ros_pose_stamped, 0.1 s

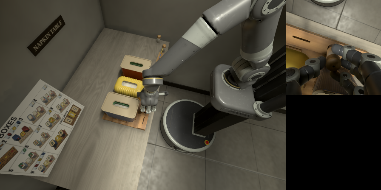R 501 227 118, -1 3 -100, -30 95 3, 27, tips 0 -26 175, 30 4 176, 0 24 178, -30 4 176. Base. Camera 490 553 836, 7 -48 -88, -96 -26 7
pose: {position: {x: 0.5005, y: 0.2274, z: 0.1176}, orientation: {x: 0.151, y: -0.988, z: -0.016, w: 0.005}}
gripper: {position: 0.0266}
thumb: {thumb_x: 0.0000, thumb_y: -0.0261, thumb_z: 0.1753}
index: {index_x: 0.0303, index_y: 0.0045, index_z: 0.1762}
middle: {middle_x: 0.0000, middle_y: 0.0238, middle_z: 0.1782}
ring: {ring_x: -0.0303, ring_y: 0.0039, ring_z: 0.1762}
base: {forward: 0.0000, left: 0.0000, turn_left: 0.000}

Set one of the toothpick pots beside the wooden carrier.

pose: {position: {x: 0.5001, y: 0.2268, z: 0.1074}, orientation: {x: 0.151, y: -0.988, z: -0.018, w: 0.002}}
gripper: {position: 0.0117}
thumb: {thumb_x: 0.0000, thumb_y: -0.0204, thumb_z: 0.1733}
index: {index_x: 0.0303, index_y: 0.0049, index_z: 0.1760}
middle: {middle_x: 0.0000, middle_y: 0.0151, middle_z: 0.1754}
ring: {ring_x: -0.0303, ring_y: 0.0037, ring_z: 0.1763}
